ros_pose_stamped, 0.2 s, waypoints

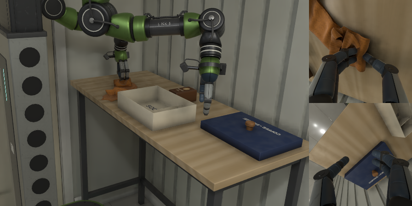R 305 -475 137, 10 14 -98, 60 78 17, 55, tips 0 -36 146, 12 35 146, -12 36 146. L 382 215 22, -5 -31 -95, 16 94 -31, 13, tips 0 14 143, 12 -16 145, -12 -15 145. Base. Camera -376 -1239 497, 51 79 -34, 85 -53 3
right_pose: {position: {x: 0.3046, y: -0.4751, z: 0.1369}, orientation: {x: 0.322, y: 0.943, z: 0.083, w: 0.027}}
right_gripper: {position: 0.0547}
right_thumb: {thumb_x: 0.0000, thumb_y: -0.0364, thumb_z: 0.1457}
right_index: {index_x: 0.0115, index_y: 0.0353, index_z: 0.1464}
right_middle: {middle_x: -0.0115, middle_y: 0.0356, middle_z: 0.1464}
left_pose: {position: {x: 0.3817, y: 0.2151, z: 0.0223}, orientation: {x: -0.083, y: -0.984, z: 0.159, w: 0.013}}
left_gripper: {position: 0.0126}
left_thumb: {thumb_x: 0.0000, thumb_y: 0.0141, thumb_z: 0.1432}
left_index: {index_x: 0.0115, index_y: -0.0159, index_z: 0.1453}
left_middle: {middle_x: -0.0115, middle_y: -0.0153, middle_z: 0.1453}
base: {forward: 0.0000, left: 0.0000, turn_left: 0.000}

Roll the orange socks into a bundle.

right_pose: {position: {x: 0.3044, y: -0.4752, z: 0.1369}, orientation: {x: 0.322, y: 0.943, z: 0.083, w: 0.027}}
right_gripper: {position: 0.0546}
right_thumb: {thumb_x: 0.0000, thumb_y: -0.0364, thumb_z: 0.1456}
right_index: {index_x: 0.0115, index_y: 0.0356, index_z: 0.1462}
right_middle: {middle_x: -0.0115, middle_y: 0.0356, middle_z: 0.1463}
left_pose: {position: {x: 0.3818, y: 0.2148, z: 0.0222}, orientation: {x: -0.083, y: -0.984, z: 0.158, w: 0.013}}
left_gripper: {position: 0.0132}
left_thumb: {thumb_x: 0.0000, thumb_y: 0.0148, thumb_z: 0.1442}
left_index: {index_x: 0.0115, index_y: -0.0164, index_z: 0.1462}
left_middle: {middle_x: -0.0115, middle_y: -0.0149, middle_z: 0.1463}
base: {forward: 0.0000, left: 0.0002, turn_left: 0.000}
